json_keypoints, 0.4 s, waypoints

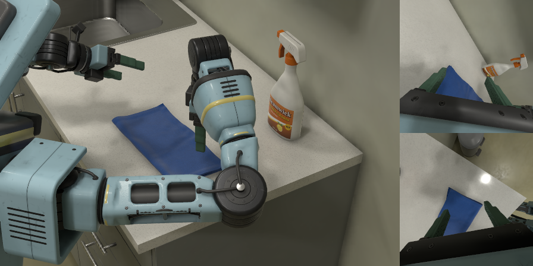R 402 -452 139, 1 0 -100, -100 4 -1, 80. L 577 -204 155, 58 -64 -50, -30 -74 61, 90. Camera -677 -712 1007, 76 19 -61, 26 -97 1
{"right": {"points": [400.5, -452.0, 258.9, 451.6, -454.2, 139.4, 351.9, -449.8, 138.4]}, "left": {"points": [506.7, -126.9, 214.3, 560.1, -244.7, 187.9, 593.0, -163.6, 121.4]}}

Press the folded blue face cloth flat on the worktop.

{"right": {"points": [396.1, -450.2, 266.7, 446.8, -452.4, 147.1, 347.1, -448.1, 146.3]}, "left": {"points": [506.8, -126.6, 213.7, 560.2, -244.4, 187.5, 593.2, -163.5, 120.9]}}
